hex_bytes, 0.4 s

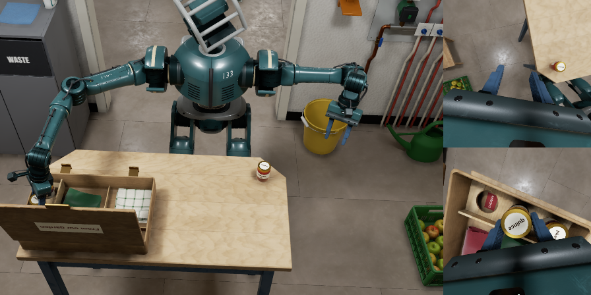R -599 1483 1026, -21 97 -14, -55 0 83, 51. L 436 1285 1175, -17 93 -34, -90 0 45, 50. Base. Camera 1586, 2 75 66, 100 -3 0

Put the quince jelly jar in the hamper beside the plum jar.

7DF7FF8878008008009B18008008008008008008BE800800800
